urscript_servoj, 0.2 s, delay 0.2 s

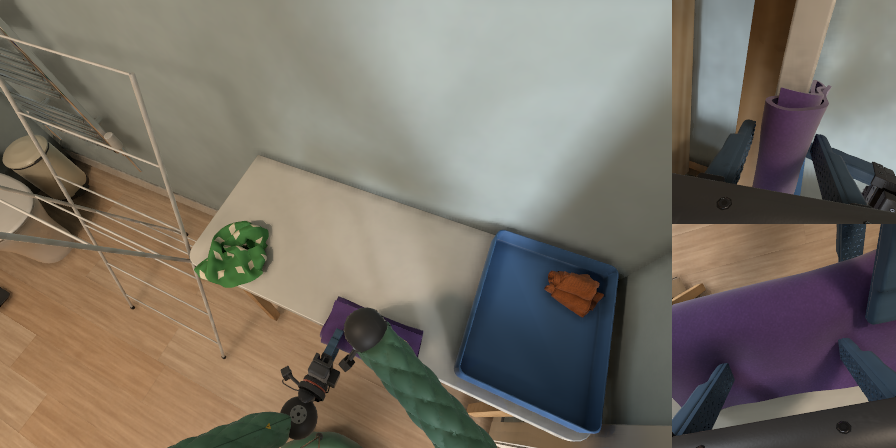R joints 23 23 -63 109 21 -93 65, 548 22 24, 18 0 -98, 0 100 0, 100. L joints -17 24 -40 107 -79 -43 5, 504 103 -8, 98 -1 -20, 20 0 98, 54. Torso joints 933. Base. Camera 368 -44 953, 41 27 -87, 43 -90 -8
servoj([0.3995, 0.4056, -1.1075, 1.8963, 0.3678, -1.6212, 1.1337]) # right
rq_move(22) # right
servoj([-0.2985, 0.4121, -0.7032, 1.8651, -1.3833, -0.7491, 0.0814]) # left
rq_move(130) # left
set_torso([0.933])
set_base([0.000, 0.000, 0.0000])

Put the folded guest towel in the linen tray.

servoj([0.4002, 0.4053, -1.1086, 1.8944, 0.3674, -1.6203, 1.1321]) # right
servoj([-0.3024, 0.4148, -0.7005, 1.8807, -1.3711, -0.7499, 0.0653]) # left
rq_move(172) # left
set_base([0.000, 0.000, 0.0001])
